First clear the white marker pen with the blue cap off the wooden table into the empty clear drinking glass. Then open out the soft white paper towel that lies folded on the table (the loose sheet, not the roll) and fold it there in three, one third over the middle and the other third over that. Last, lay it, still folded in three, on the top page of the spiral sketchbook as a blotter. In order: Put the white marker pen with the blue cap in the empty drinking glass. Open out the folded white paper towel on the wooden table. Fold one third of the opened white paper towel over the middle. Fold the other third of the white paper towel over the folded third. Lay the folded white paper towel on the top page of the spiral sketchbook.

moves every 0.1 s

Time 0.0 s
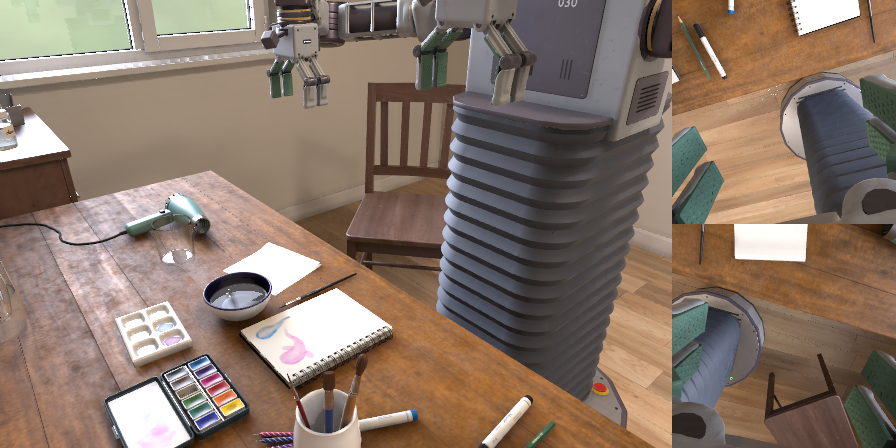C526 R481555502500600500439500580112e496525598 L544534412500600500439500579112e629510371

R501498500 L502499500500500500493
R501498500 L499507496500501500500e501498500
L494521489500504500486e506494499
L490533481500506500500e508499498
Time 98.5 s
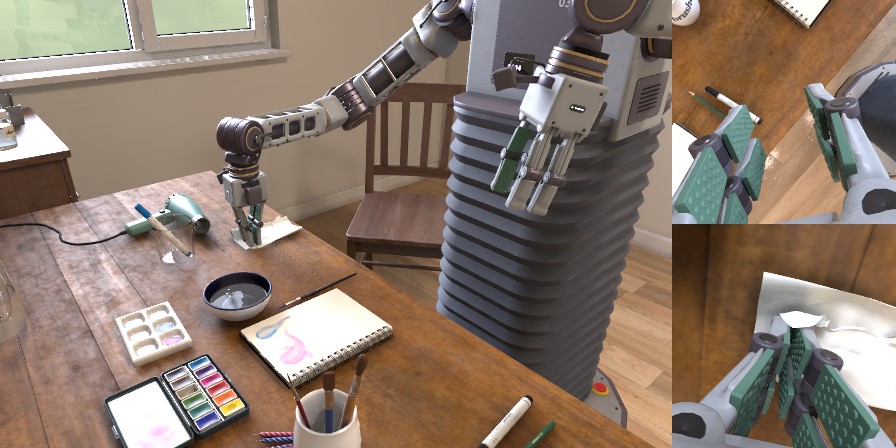C526 R451629499500600500584500555005e511574580 L561561397474597499495500600045e672517370

R503500503500500500495
R503501503
hold
R502500502
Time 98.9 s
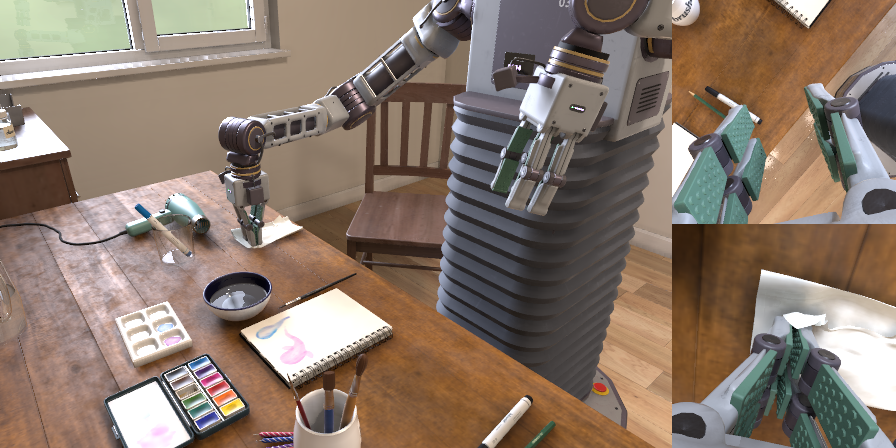C526 R452629499500600500584500555002e511574581 L561561397474597499495500600045e672517370

hold
hold
R503489503
R506478504
R506471504
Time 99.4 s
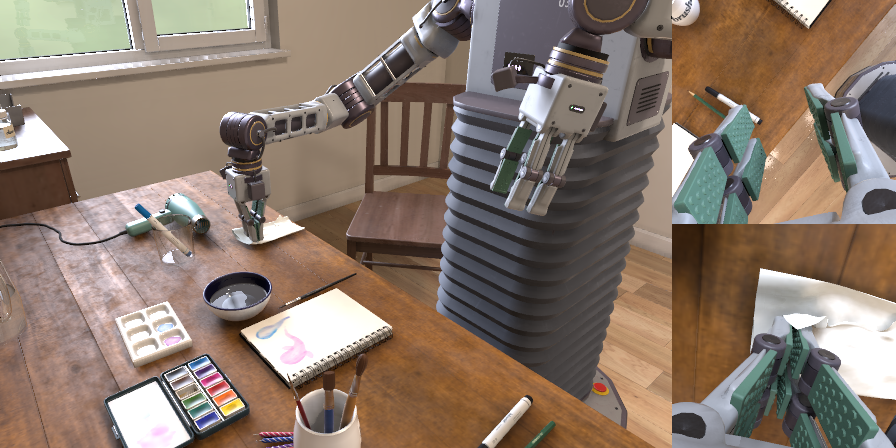C526 R453625500499600500584500555002e511573583 L561561397474597499495500600045e672517370

R507474502
R504483501
hold
hold
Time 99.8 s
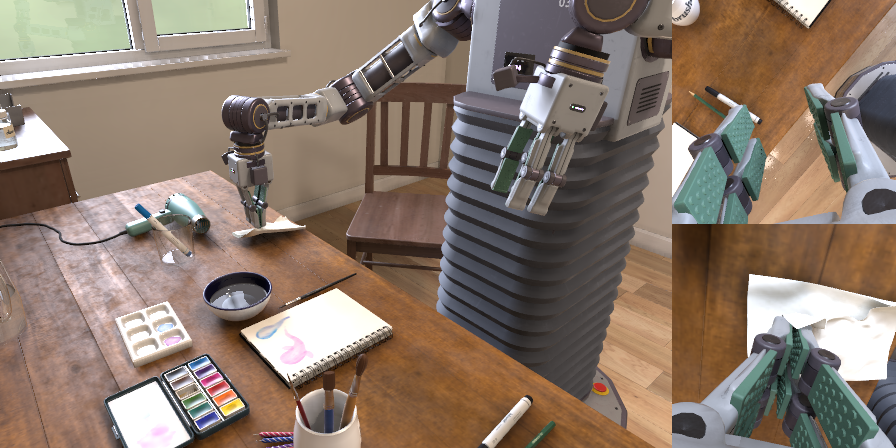C526 R455618500500600500584500555002e510571584 L561561397474597499495500600045e672517370

hold
R503484496
R506468492500499500500
R508458487e485484492
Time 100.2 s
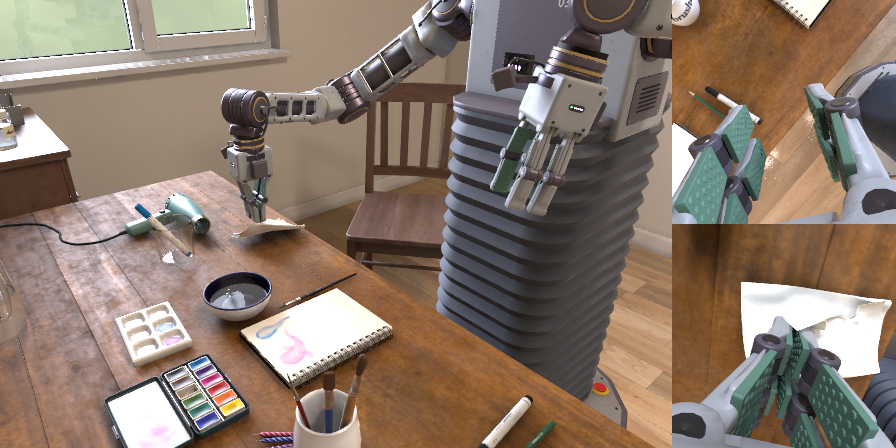C526 R455612499500600500583500555002e508570583 L561561398474597499495500600045e672517370

R511460484e480476492
R516465476500499500500e479475488
R521473468e481480481
R526481458500498499500e484486470
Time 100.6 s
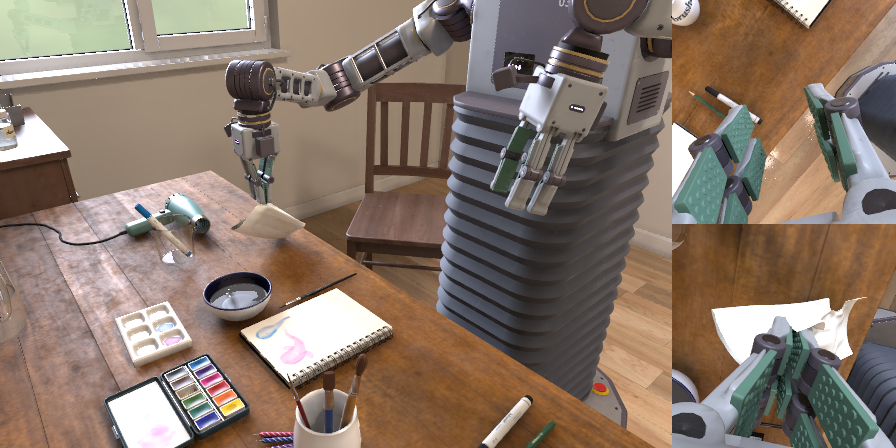C526 R462598489499600501583500556002e501561579 L561561398474597499495500600045e672517370

R528486452e486488463
R529490450e488488460
R529492450499499500500e491490459
R529493451
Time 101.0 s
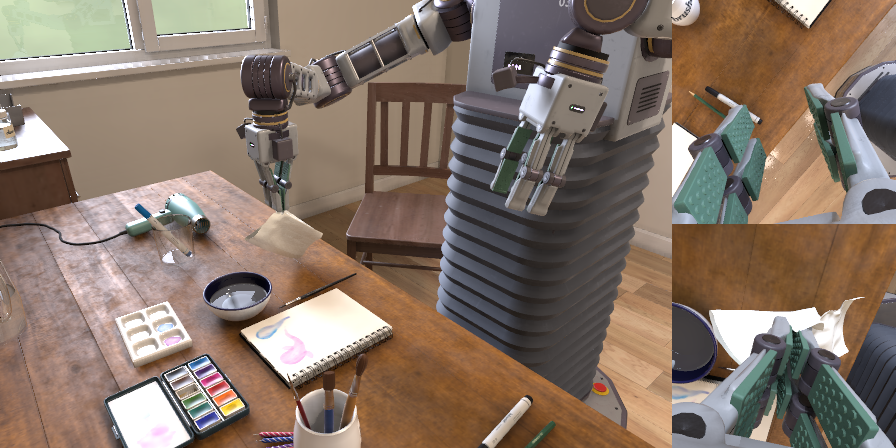C526 R473594468500600501582499558002e495556563 L561561397474597499495500600045e672517370

R529494451499499500500e498495454
R528496451499499500500e499491454
R526497450
R525500449499499500500
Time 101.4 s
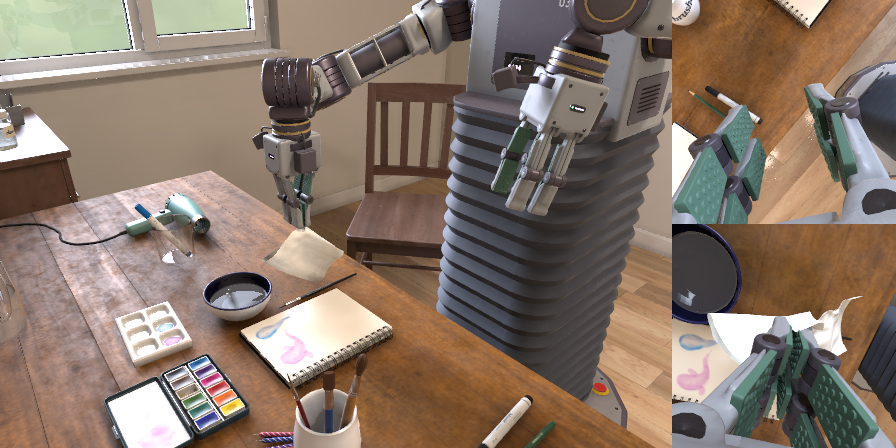C526 R484593446500600501581499559002e495553544 L561561397474597499495500600045e672517370

R525503448
R524503448499499501500
R522502450499499501500
R517500458
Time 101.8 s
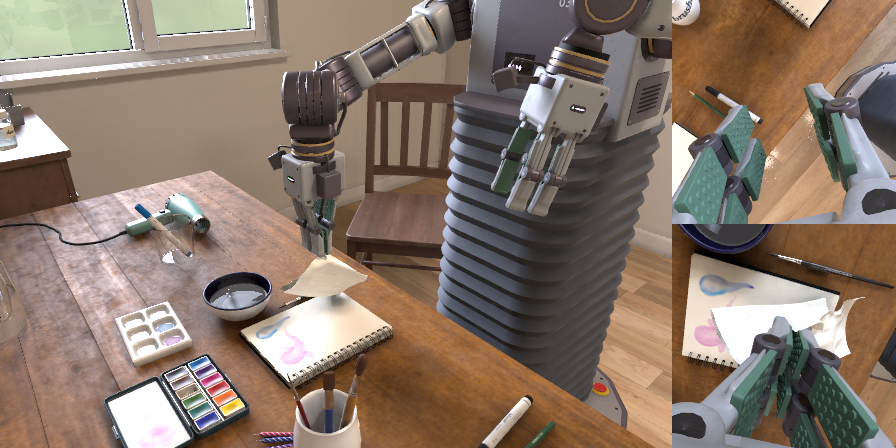C526 R493595424500600502580499560002e501551523 L561561397474597499495500600045e672517370

R512501469499499500500
R505500484
hold
hold
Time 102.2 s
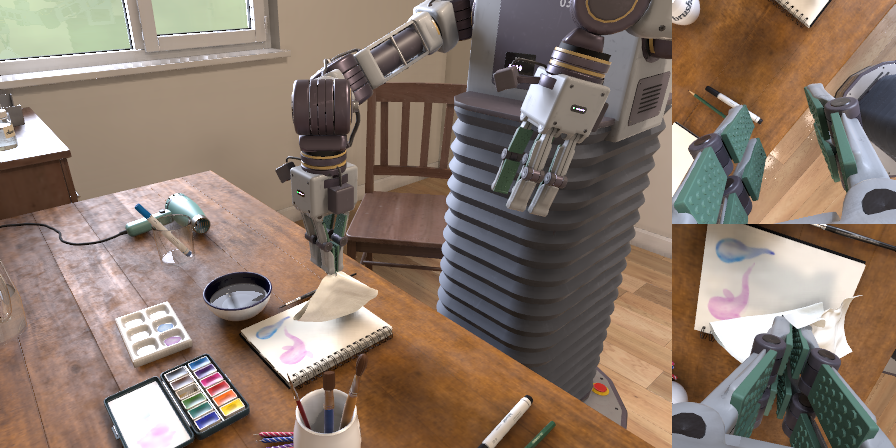C526 R496595415500600501580499560002e504549514 L561561397474597499495500600045e672517370

hold
hold
hold
hold
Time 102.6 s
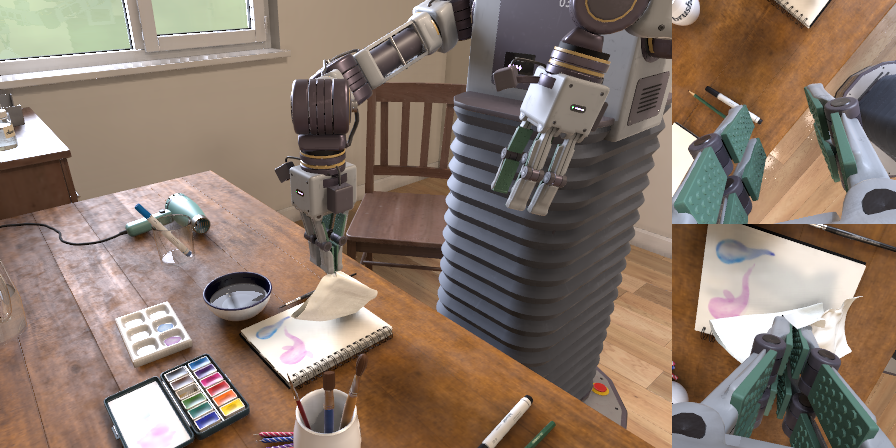C526 R496595415500600501580499560002e504549515 L561561397474597499495500600045e672517370

hold
hold
R498498503
R491499510e498503507
R484500518e494504513
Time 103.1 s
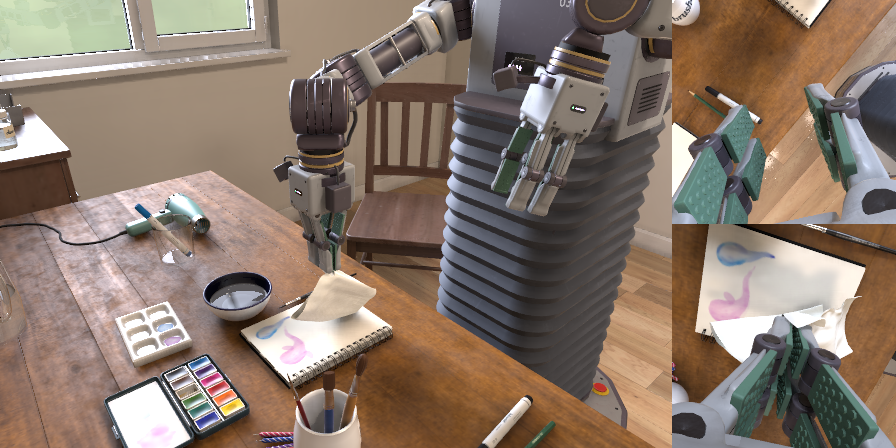C526 R495595416500600501580500560002e504549516 L561561397474597499495500600045e672517370

R477500525e491504519
R475500526
R476503522
R481507514
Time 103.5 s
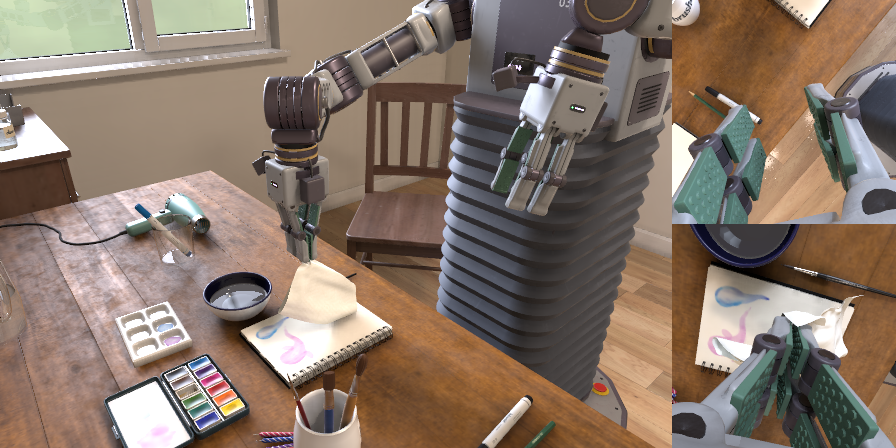C526 R485596426500600501580499560002e500551525 L561561397474597499495500600045e672517370

R489511501
R495515490
R500516484
R501515483
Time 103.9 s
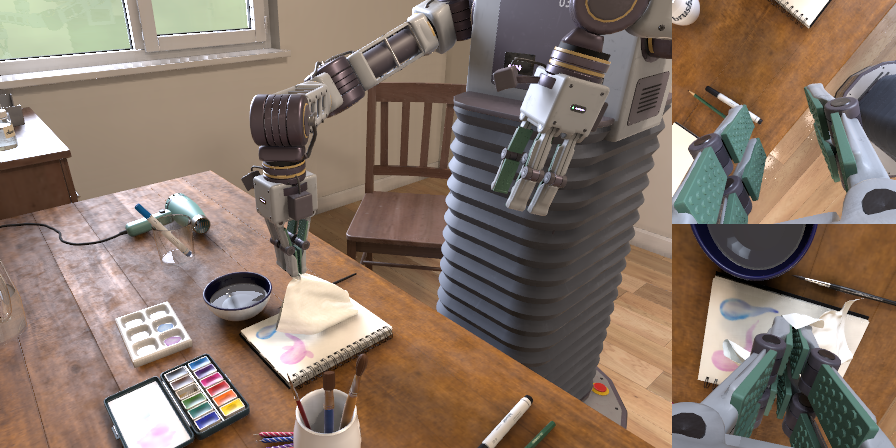C526 R482603423501600501580499560002e502551521 L561561397474597499495500600045e672517370

R503514483
R503515484
R504514485
R503512487
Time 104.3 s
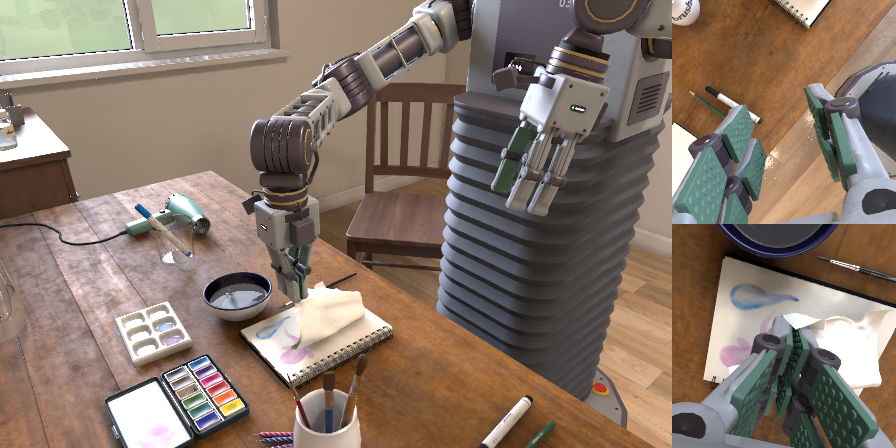C526 R482610416501600501580499560002e506551513 L561561397474597499495500600045e672517370

R502506492
hold
hold
hold
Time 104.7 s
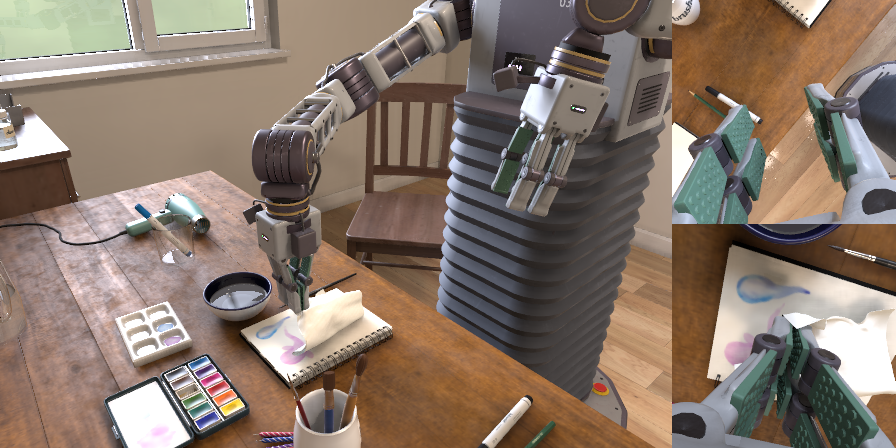C526 R483611413500600501580499560002e508551511 L561561397474597499495500600045e672517370

hold
hold
hold
R499486503494500496500
R498473506489500492500
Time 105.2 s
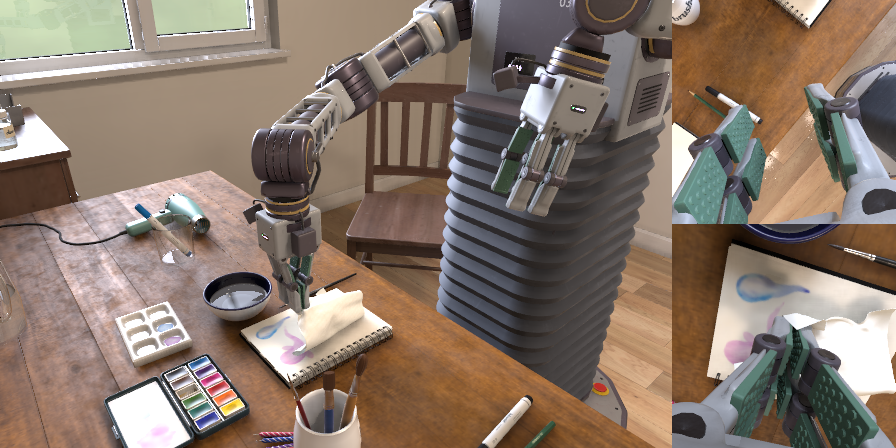C526 R483610413502600498580500561002e507551513 L561562397474597499495500600045e672517370

R496472509487500490500
R497479509488500490500
R498488506487500489500
R499493503486500488500e500516518
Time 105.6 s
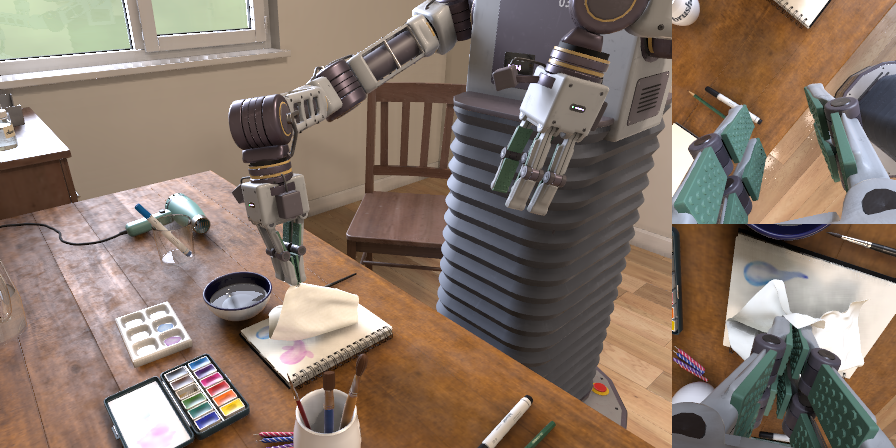C526 R482601416516597480580500560002e502554524 L561561397474597499495500600045e672517370

R498496502485500488500
R498497503484500488500
R497497504484500488500
R497497505484500488500
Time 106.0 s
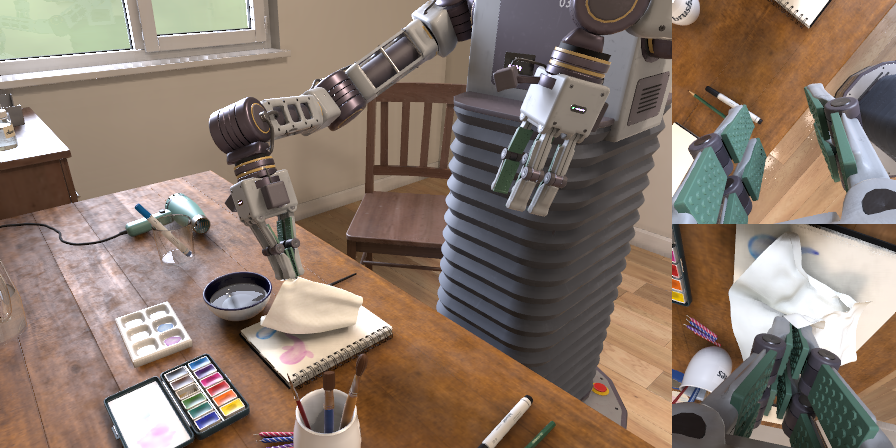C526 R481601416529588462580500560002e502561532 L561561397474597499495500600045e672517370

R498497504484500488500
R498498503484500488500
R497498503484500488500
R496498504485500488500
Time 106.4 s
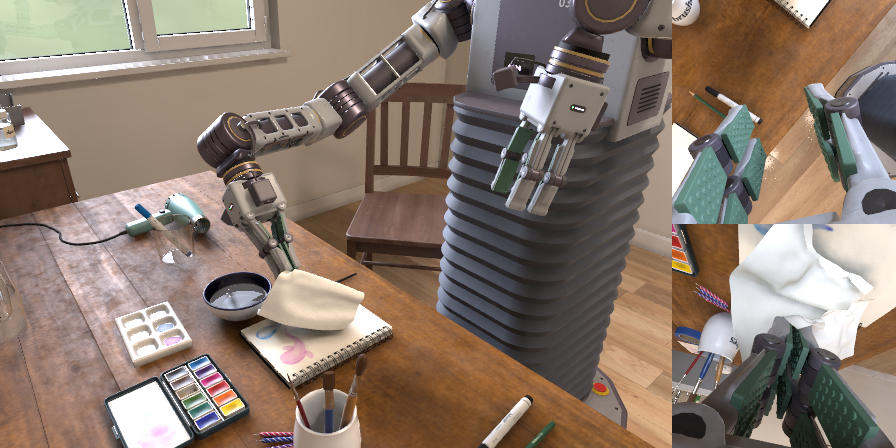C526 R480600417544568441580500561002e505568538 L561561397474597499495500600045e672517370

R497499505485500487500
R497499505484500487500
R497498505484500488500
R498498504484500488500
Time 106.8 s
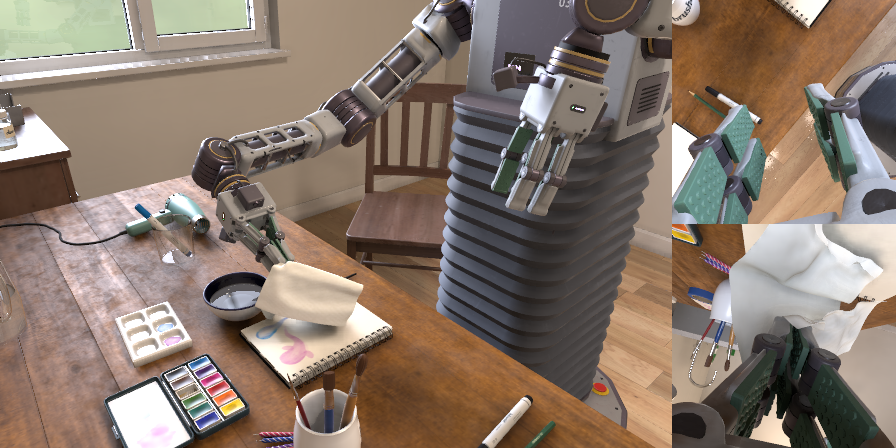C526 R478600419555544429579500561002e509573540 L561561397474597499495500600045e672517370

R497498503485500488500
R497499503486500489500
R499499503491500493500
hold
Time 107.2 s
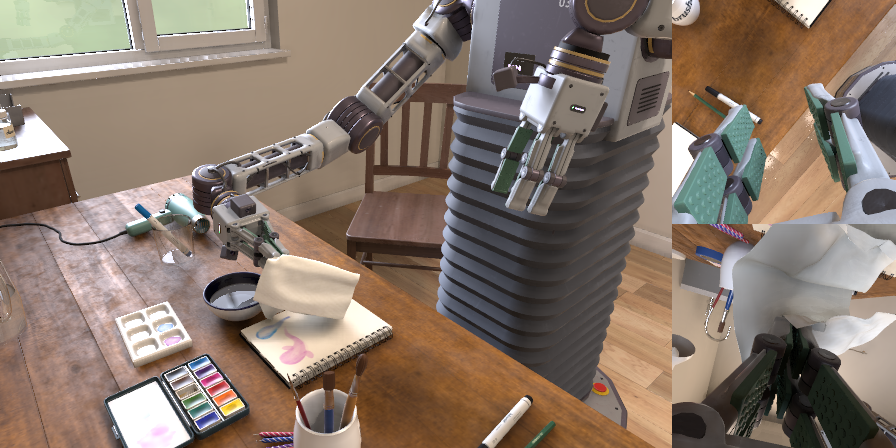C526 R477600420559522422579500561002e512576537 L561561397474597499495500600045e672517370

hold
hold
R500498501
hold
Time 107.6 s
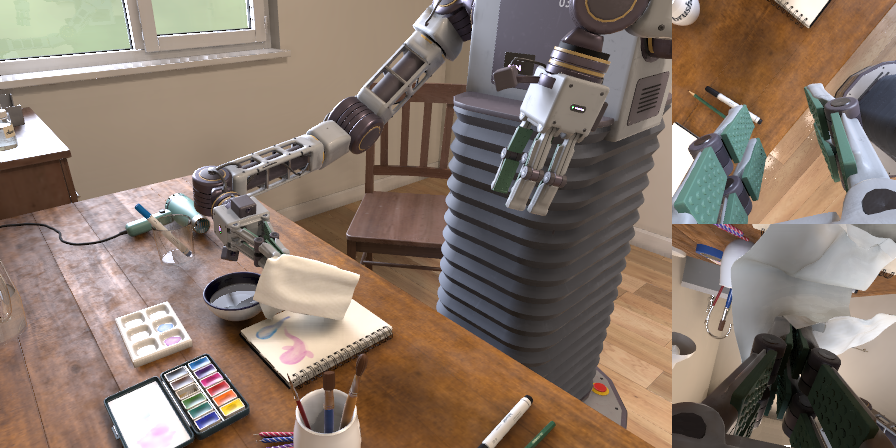C526 R477600420559521422580500561002e512576537 L561561397474597499495500600045e672517370

hold
hold
hold
R503489506505500504500
R506479510511501508500e494499519
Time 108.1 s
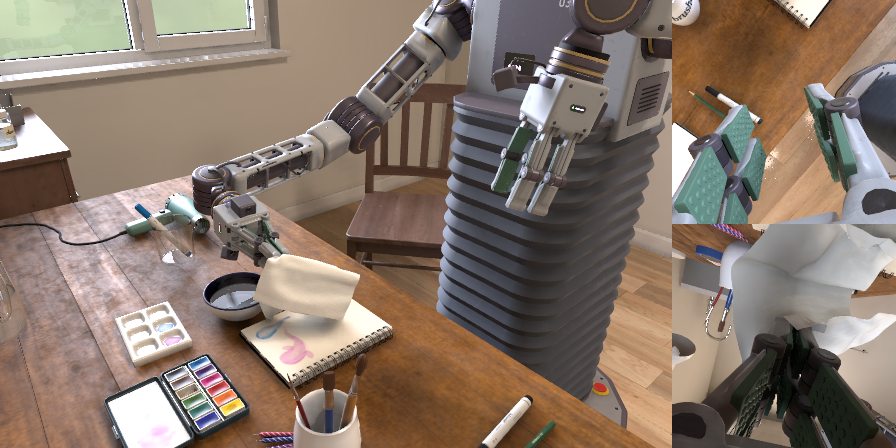C526 R477599420559525423579499561002e512576538 L561562397474597499495500600045e672517370

R509472513514502511500
R510473514514502511500
R507477518514501511500
R503481522515501510500
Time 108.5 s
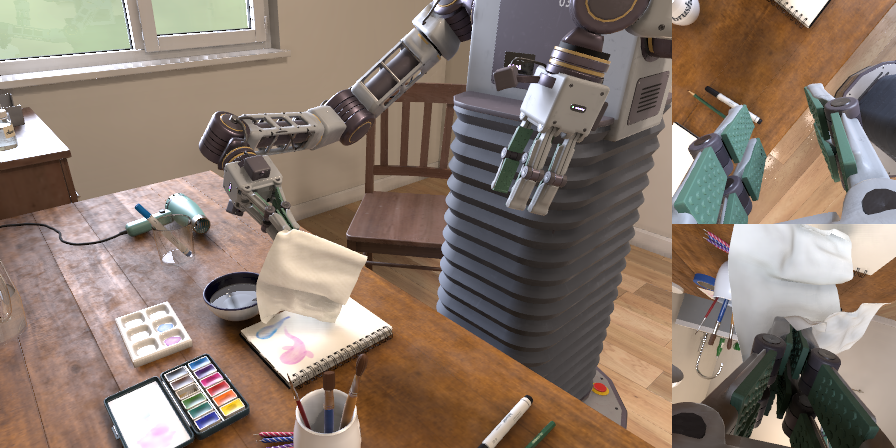C526 R480589426551549429581500558002e507574550 L561561397474597499495500600045e672517370

R500486531515502510500
R499490538515503510500
R497493544515503510500
R496494544516502510500
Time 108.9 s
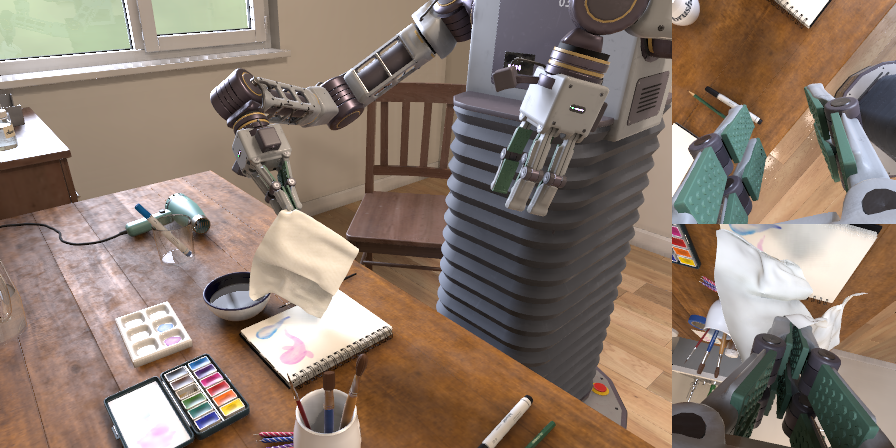C526 R480585440539570440584500554002e502567563 L561561397474597499495500600045e672517370

R493494543516502510500
R491496542516502509500
R488498542514502508500e494486519
R485500544512502507500e497488520
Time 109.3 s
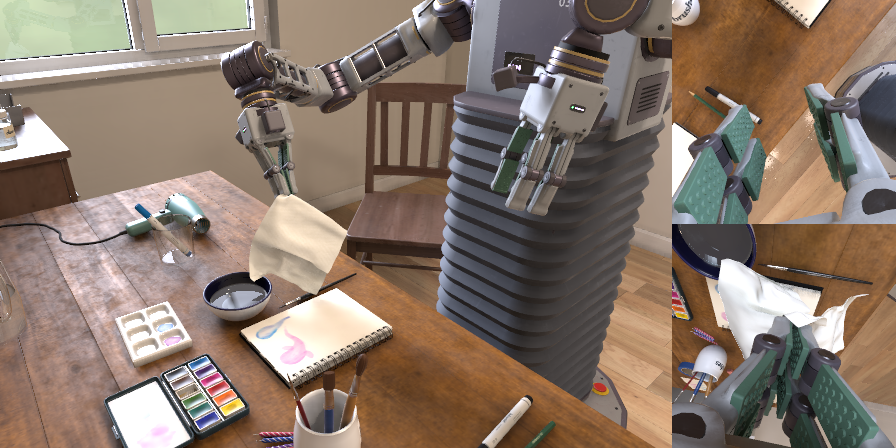C526 R476583458526586456586500551002e499560573 L561561397474597499495500600045e672517370

R482502546510502506500e499489523
R478502548508501505500
R474503547508501504500
R470503546507501503500
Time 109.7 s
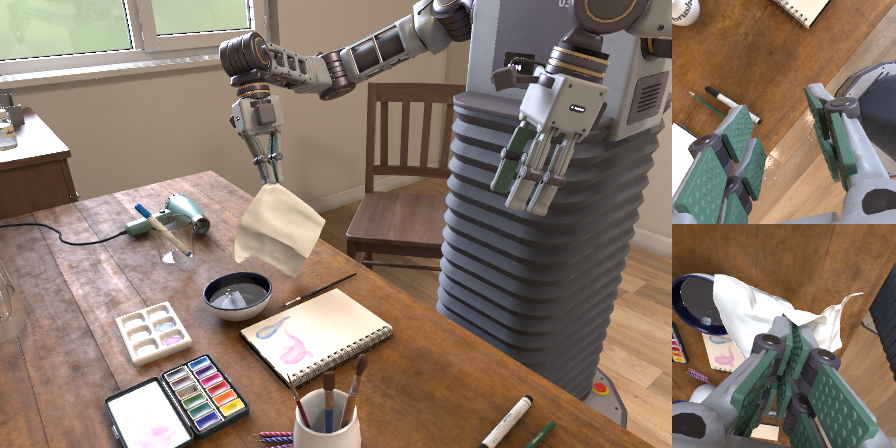C526 R468585477518593467587500549002e499555585 L561561398474597499495500600045e672517370

R468503546507501503500
R468503547507501504500
R470502547507502504500
R472501546507502504500
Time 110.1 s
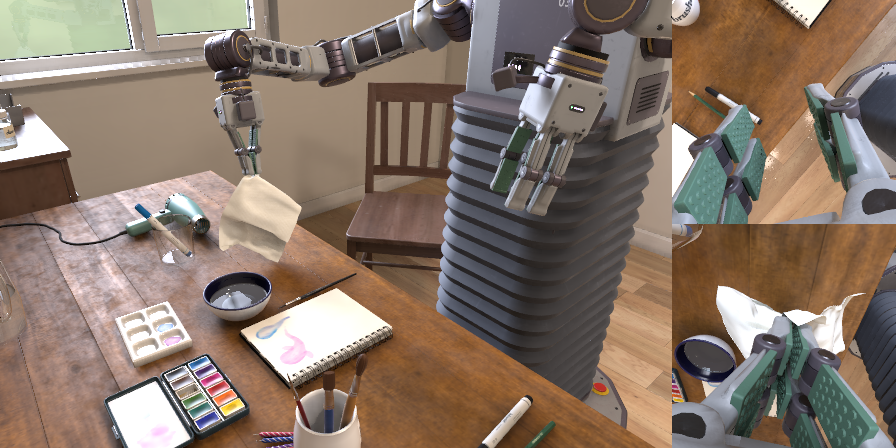C526 R454587497513596476588500547002e500548595 L561561397474597499495500600045e672517370

R476501539506501503500
R482502530504501502500
R491501517503501502500
hold
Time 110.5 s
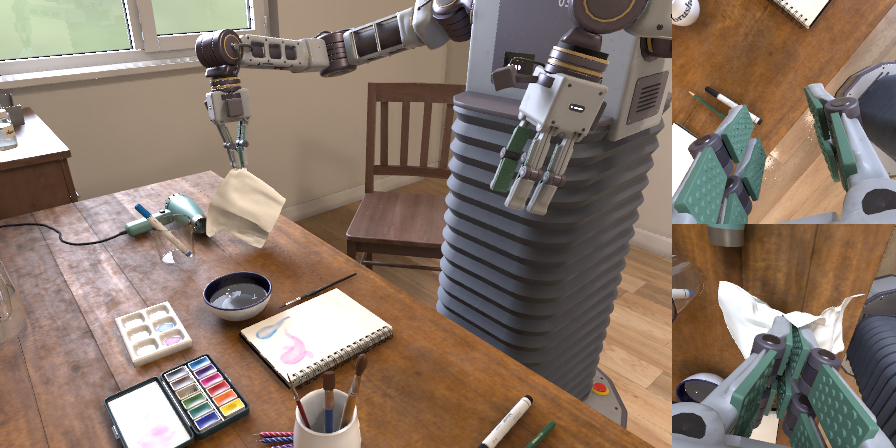C526 R447588509510598481589499546002e501544600 L561561398474597499495500600045e672517370

R501498500
hold
hold
hold
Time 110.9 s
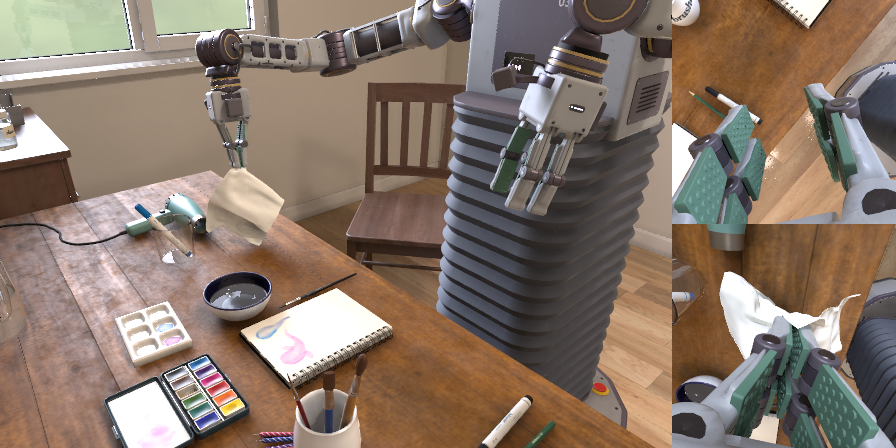C526 R446587510509598482589500546002e501544600 L561561397474597499495500600045e672517370

hold
hold
R508498511500499500500
R515497522500498500500
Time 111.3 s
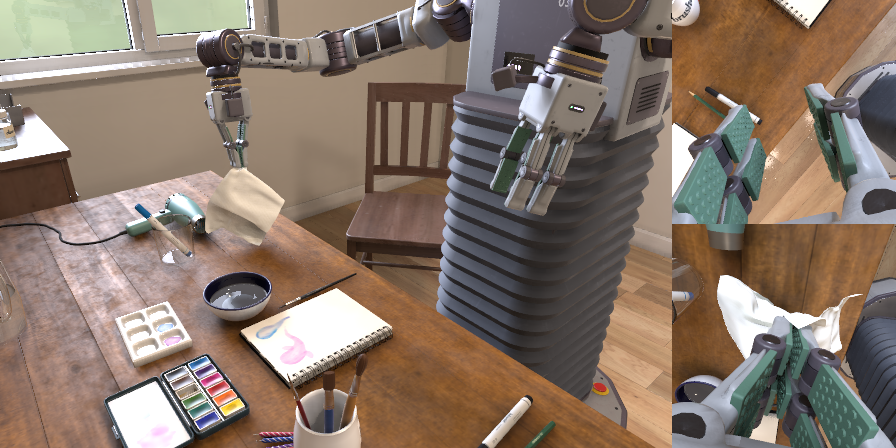C526 R447588511510598482589499546002e502543601 L560561397474597499495500600045e672517370

R519499526500497500500
R519504521500496499500
R515512503500496499500
R510517484500497500500
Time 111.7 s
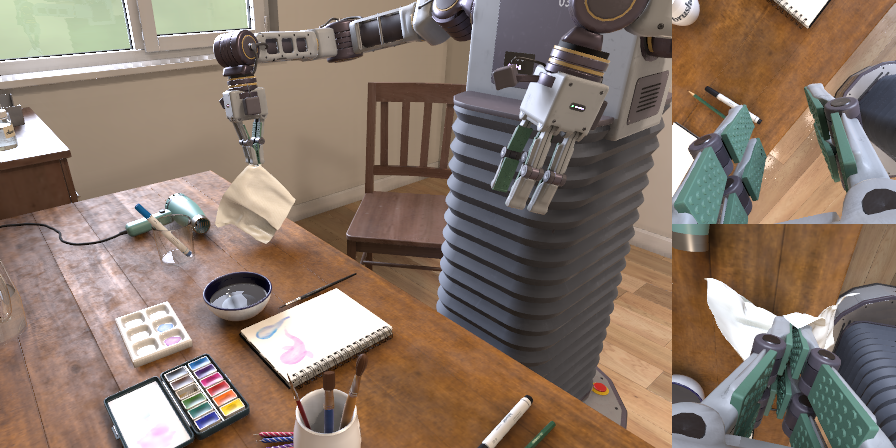C526 R454590518510598483586500550002e506538610 L561561398474597499495500600045e672517370

R508520474500497500500
R508520473500497500500
R508520473
R508519473500498501500
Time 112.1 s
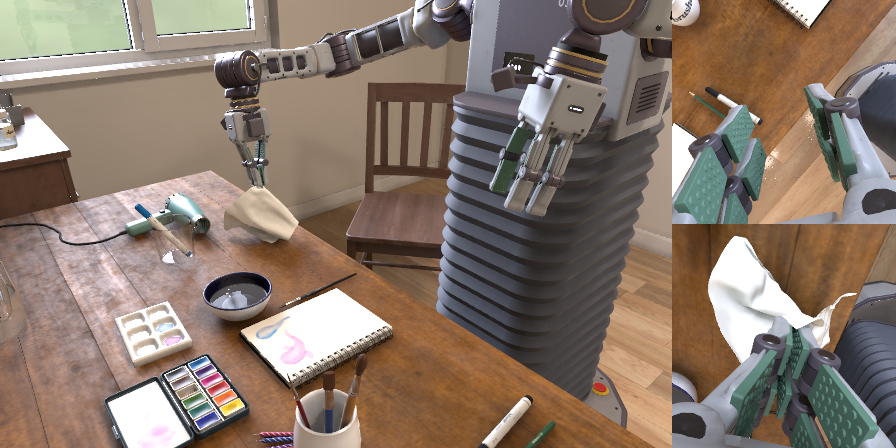C526 R457599507512598483584499554002e504547602 L560562397474597499495500600045e671517370

R508519474500497501500
R508518473501497502500
R507518472502498502500
R508518471502498502500
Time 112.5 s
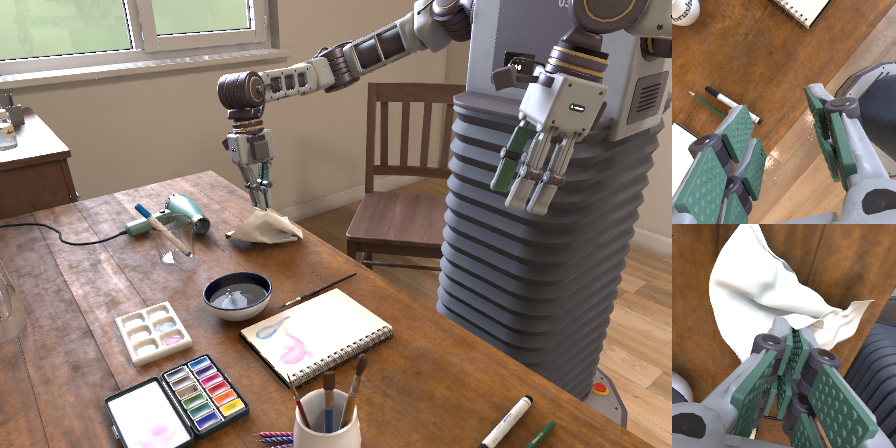C526 R460607496511598486582499557002e502554592 L561561398474597499495500600045e672517370

R508517472502498503500
R509515474503497503500
R508513477503497503500
R506511481503498503500e500512475
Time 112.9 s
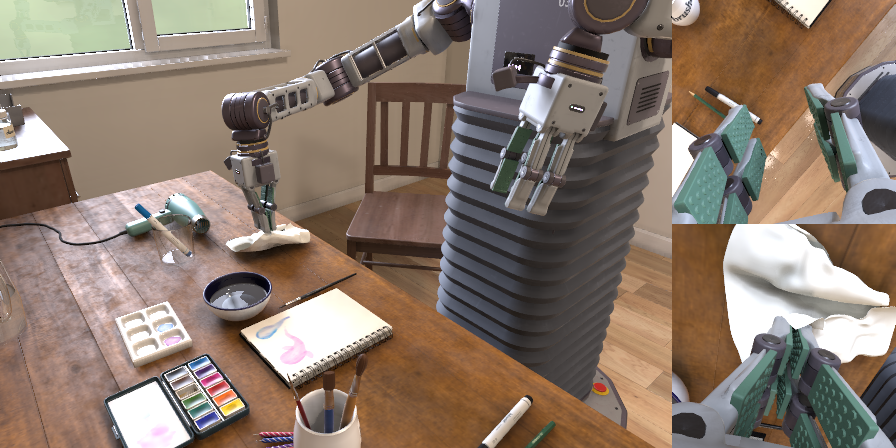C526 R462615484508599490580499560002e500559581 L561561397474597499495500600045e672517370

R504506489
R502501496
hold
hold
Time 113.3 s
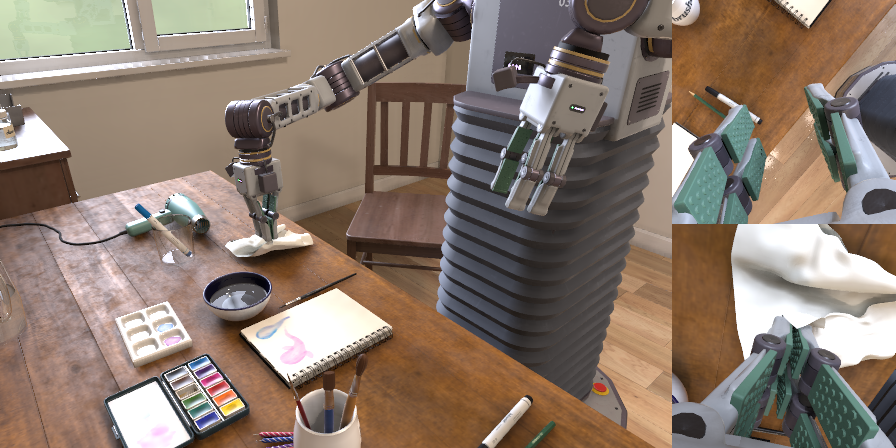C526 R463617481507599492580500560002e501561578 L561561397474597499495500600045e672517370

hold
R504485498501500501500
R508471495
R510459492502500502500
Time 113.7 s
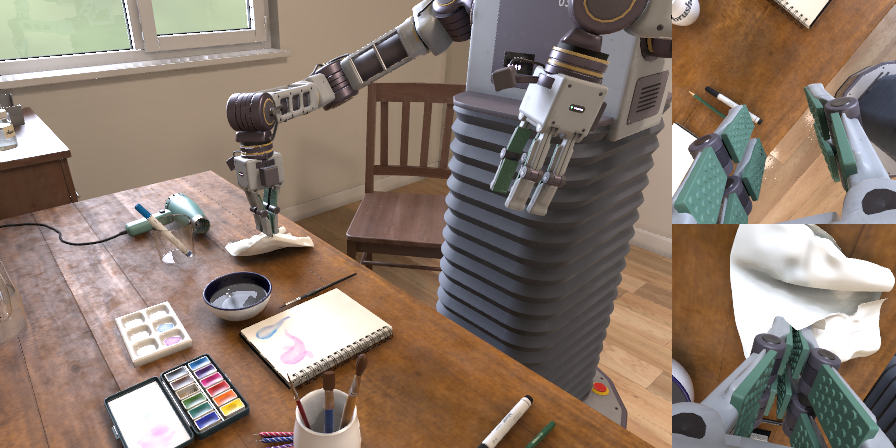C526 R464613480506600492580500560002e500560577 L561561397474597499495500600045e672517370

R510456492503500501500
R509450495503500502500
R509447500503499502500
R506446509504500503500e487474498
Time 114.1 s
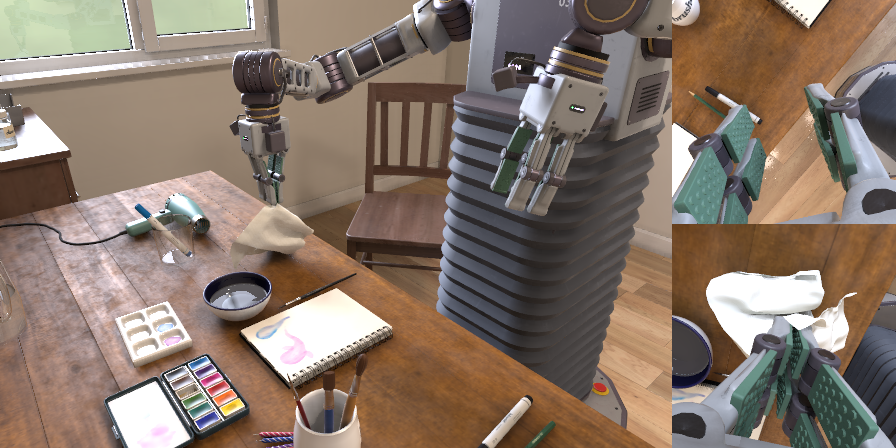C526 R468592478502600496580500560002e496555574 L561561397474597499495500600045e672517370

R502450518504500502500e486464508
R495465533503499501500e493469524
R489481546e502478537
R484493553
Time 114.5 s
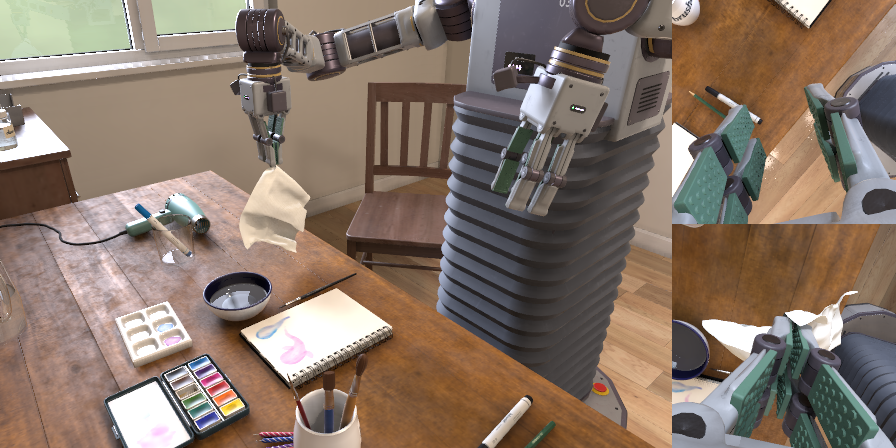C526 R467577490500600501579500561002e494542584 L561561397474597499495500600045e672517370

R481497554500499499500
R480500553
R479500551500499500500
R478498551
